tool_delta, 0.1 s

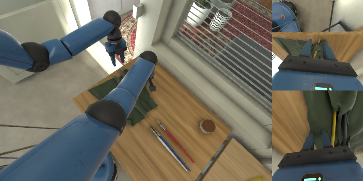R 91 663 352, 1 100 1, -84 1 -54, 28. L -39 612 466, 10 98 -18, 87 0 49, 40. Base. Camera 679, 9 90 43, 100 -9 0

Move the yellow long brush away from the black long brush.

R500500501
